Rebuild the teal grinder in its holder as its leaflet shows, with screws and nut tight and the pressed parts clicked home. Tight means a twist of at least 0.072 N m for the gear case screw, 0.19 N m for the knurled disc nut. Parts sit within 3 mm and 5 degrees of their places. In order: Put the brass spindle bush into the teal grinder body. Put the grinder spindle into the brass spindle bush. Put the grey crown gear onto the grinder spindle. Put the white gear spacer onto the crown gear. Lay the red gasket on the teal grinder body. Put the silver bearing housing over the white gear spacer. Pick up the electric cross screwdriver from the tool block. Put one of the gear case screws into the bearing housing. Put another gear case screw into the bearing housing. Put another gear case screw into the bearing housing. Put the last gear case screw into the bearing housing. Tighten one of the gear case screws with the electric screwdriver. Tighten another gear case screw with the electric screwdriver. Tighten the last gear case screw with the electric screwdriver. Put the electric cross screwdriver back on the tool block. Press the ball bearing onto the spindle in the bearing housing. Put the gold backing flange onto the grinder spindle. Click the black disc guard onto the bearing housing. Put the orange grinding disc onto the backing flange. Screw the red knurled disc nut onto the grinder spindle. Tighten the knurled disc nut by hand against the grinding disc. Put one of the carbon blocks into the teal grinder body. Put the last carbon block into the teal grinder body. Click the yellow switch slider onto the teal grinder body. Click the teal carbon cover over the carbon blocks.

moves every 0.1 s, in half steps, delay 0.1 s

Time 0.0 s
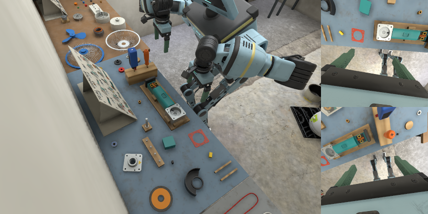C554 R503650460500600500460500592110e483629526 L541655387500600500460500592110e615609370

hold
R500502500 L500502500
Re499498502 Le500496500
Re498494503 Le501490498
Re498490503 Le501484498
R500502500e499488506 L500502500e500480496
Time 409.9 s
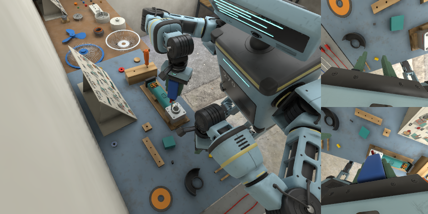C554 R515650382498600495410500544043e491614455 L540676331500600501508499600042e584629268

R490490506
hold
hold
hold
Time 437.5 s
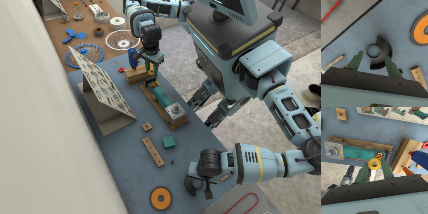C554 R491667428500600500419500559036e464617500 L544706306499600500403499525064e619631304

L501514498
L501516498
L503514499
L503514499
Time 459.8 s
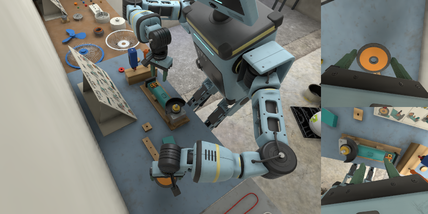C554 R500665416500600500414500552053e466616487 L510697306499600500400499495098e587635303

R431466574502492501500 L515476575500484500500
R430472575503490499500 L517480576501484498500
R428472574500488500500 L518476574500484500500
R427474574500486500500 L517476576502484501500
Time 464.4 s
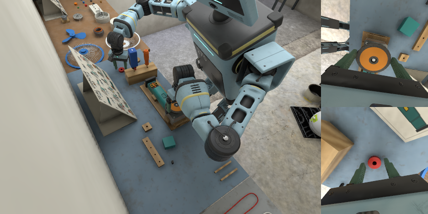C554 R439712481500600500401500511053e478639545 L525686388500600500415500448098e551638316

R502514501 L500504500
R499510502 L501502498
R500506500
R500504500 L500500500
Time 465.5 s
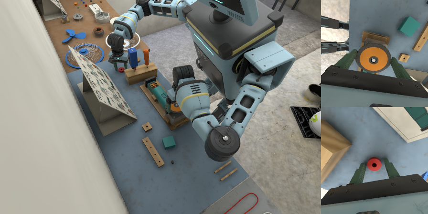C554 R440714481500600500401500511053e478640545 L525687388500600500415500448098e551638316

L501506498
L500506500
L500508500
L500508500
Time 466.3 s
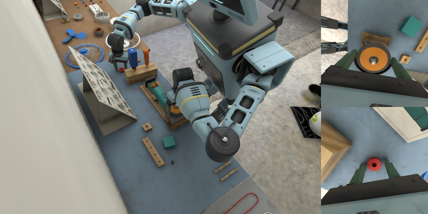C554 R440714481500600500401500511053e478640545 L525690388500600500415500448098e552640316

L499506502
L500500500
hold
hold
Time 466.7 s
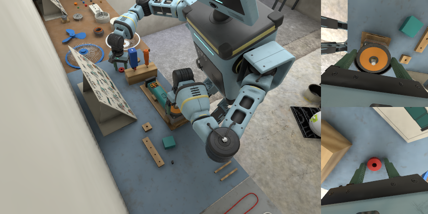C554 R440714481500600500401500511053e478640545 L525690388500600500415500448098e552640316

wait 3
R500500500500500500492 L500500500500500500514
L500500500500500500505
hold
hold
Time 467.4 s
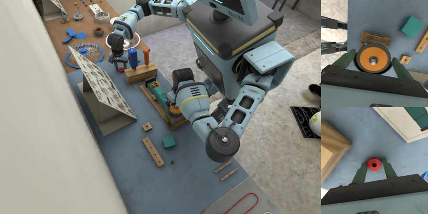C554 R440714481500600500401500511045e478640545 L525690388500600500415500448105e552640316

R500500500500500500485 L500500500500500500504
hold
hold
L501500498
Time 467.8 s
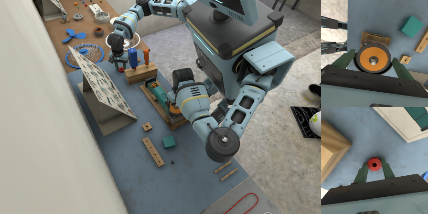C554 R440714481500600500401500511038e478640545 L525690388500600500415500448107e552640316

hold
R500500500500500500490
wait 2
R500494500 L500496500
R502488501 L500492500
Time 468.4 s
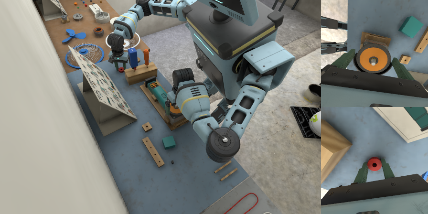C554 R440714481500600500401500511038e478640545 L525690388500600500415500448107e552640316

R500474500 L500484500
R498462499 L501476498500500500494
R498446499500498500500 L502470488
R498432499500496500500 L503468474500500500488
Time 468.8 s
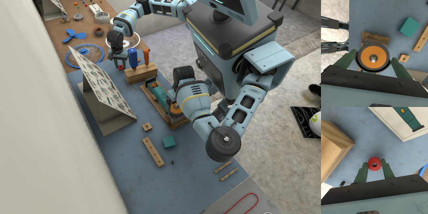C554 R440708481500600500401500511038e478638546 L525686387500600500415500448101e552639316

R497418498500492500500 L499474456500502500500
R496408500501488498500 L498486439500504500487
R498402499501484498500e497462501 L494502425500506500500
R497402496500482500500 L490516419500510500487
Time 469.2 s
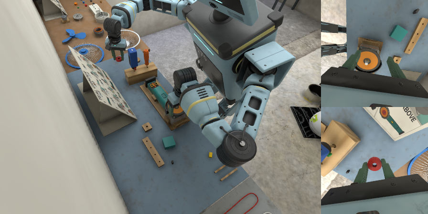C554 R439689481501600500400501504038e478633547 L525681377500600500414500449077e560635311

R502400492500478500500 L490524416500512500500
R507396488500476500500 L492528413500512500486
R515400481500472500500 L491528414500510500500
R524406474501468498500 L489528418500510500487
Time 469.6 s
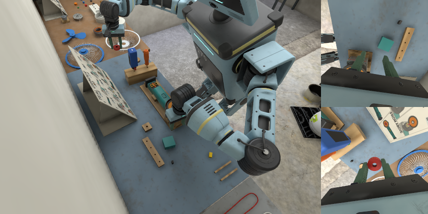C554 R439670479500600500401500490038e477625546 L523686361500600500410500456050e576636305

R534422464501466498500e487466474 L488530420500512500500
R543442453500466500500 L486532419497512501491
R554464441500468500500 L487532424499512502500
R564480431500468500500 L490532432500510500497
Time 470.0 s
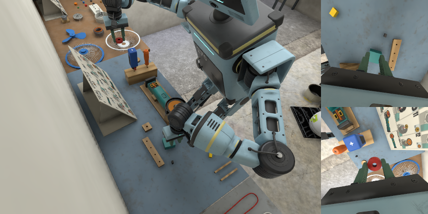C554 R448652470500600500407500463038e475619541 L520693341500600500406500465028e586636303

R570490425500466500500 L493534448500508500500
R571496427500466500500e479486447 L494534462
R571502430499468497500 L497532473499504502500e503502499
R570506429498468499500 L497526480
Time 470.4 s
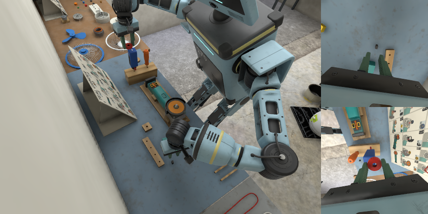C554 R463650455500600500419500441038e470616530 L518701330500600500405500469025e589638303

R571510427498470499500 L498518487500502500500
R572516428500472500500 L499514493
R571522427500474500500e487498421
R569526426500474500500 L501502498
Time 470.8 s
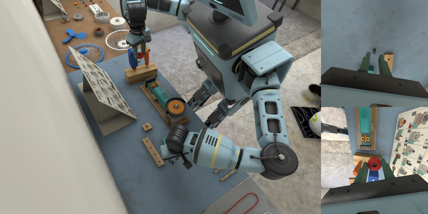C554 R478653439500600500434500425038e466616515 L518705328500600500404500471025e590638303

R568528428498474499500
R568532428498474499500
R567532430500474500500
R567530430500476500500e510506412
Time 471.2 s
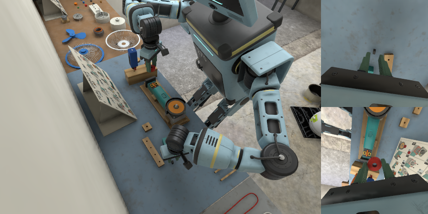C554 R493659423500600500450500413038e464617496 L518705328500600500404500471025e590638302

R567530430498476499500
R566530432498476499500
R561532436500476500500
R556530442500478500500
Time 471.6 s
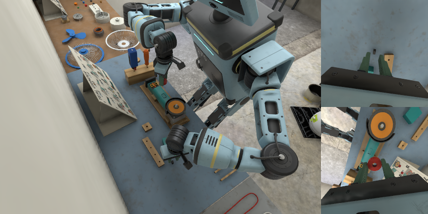C554 R507666408500600500467501406038e468619476 L518705328500600500404500471025e590638303

R550532448498482499500
R544532454498484499500
R538532457498484499500e525510452
R533532461500486500500
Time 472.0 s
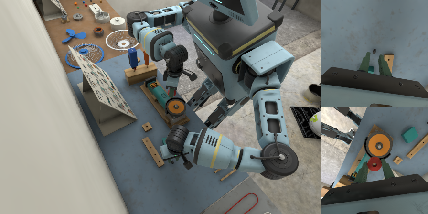C554 R518673397501600500480501402038e474623462 L518705328500600500404500471025e590638303

R525530468499488502500
R517528478497492501500
R511524488498496499500
R505520496
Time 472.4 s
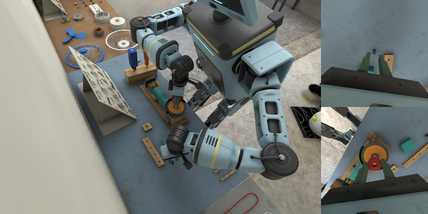C554 R523680391500600500488500401038e478626454 L518705328500600500404500471025e590638303

R501512498
R501508498
R500504500
hold
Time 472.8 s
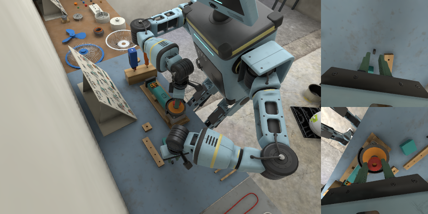C554 R523682390501600500488500401038e478628454 L518705328500600500404500471025e590638303

hold
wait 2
L500502500
L502504501
L502508501497500501500
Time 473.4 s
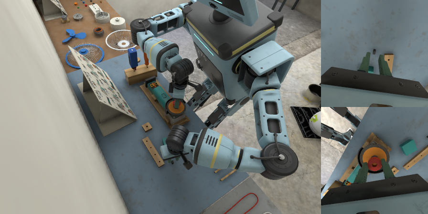C554 R523682391501600500488500401038e478628454 L518705328500600500404500471025e590638303

L502510501
L502510501
L500510500
L500510500
